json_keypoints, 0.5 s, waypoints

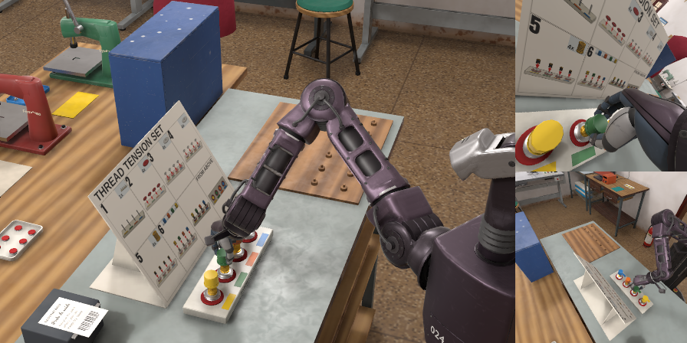R 265 -515 83, 0 0 -100, -13 -99 0, 25, tips 10 19 104, 21 57 105, 4 57 105, -8 35 48, -18 35 43. Base. Camera 860 538 1127, -45 -69 -57, -83 56 -2
{"arm": {"points": [265.2, -515.1, 202.8, 268.4, -492.4, 82.8, 262.4, -537.1, 82.7], "thumb": [9.7, 19.4, 103.9], "index": [20.6, 57.2, 105.0], "middle": [4.3, 56.8, 104.5], "ring": [-7.5, 34.5, 48.0], "little": [-18.1, 35.0, 42.8]}, "base": [0.0, 0.0, 0.000]}

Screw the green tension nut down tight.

{"arm": {"points": [266.3, -514.6, 203.4, 271.1, -481.4, 83.6, 261.8, -546.8, 83.3], "thumb": [11.8, 9.8, 103.9], "index": [20.6, 69.1, 105.0], "middle": [5.4, 68.1, 104.7], "ring": [-8.5, 34.3, 53.2], "little": [-18.2, 33.4, 48.3]}, "base": [0.0, -0.1, 0.000]}
